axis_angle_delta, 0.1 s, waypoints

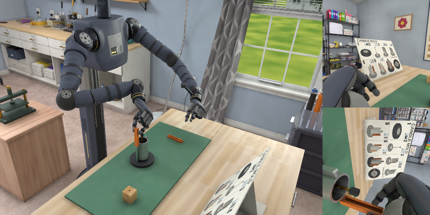R 509 -377 192, 0 -82 -57, 100 1 -2, 4, tips 17 33 123, 15 61 126, 7 45 64, -10 42 57, -22 42 52. L 623 -70 129, -9 -80 -59, -77 43 -46, 14, tips 15 -26 124, 15 -67 126, 6 -44 74, -10 -40 66, -21 -39 60. Base. Camera 1048 -1184 814, -41 78 -47, 88 48 3

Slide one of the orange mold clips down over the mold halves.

right position: 0.0 0.0 -2.5; rotation: 0.99 0.07 -0.11 8.8; gripper: 0.0; thumb: -0.1 0.3 -0.1; index: 0.1 -0.5 -0.1; middle: 0.0 -0.1 0.2; ring: 0.0 0.0 0.2; little: 0.1 -0.1 0.1
left position: 0.1 0.0 0.0; rotation: 0.11 -0.29 0.95 0.4; gripper: 1.4; thumb: 0.0 0.0 0.0; index: 0.0 0.0 0.0; middle: 0.0 0.0 0.0; ring: 0.0 0.0 -0.1; little: 0.1 0.0 0.0
base: 0.0 0.0 0.0
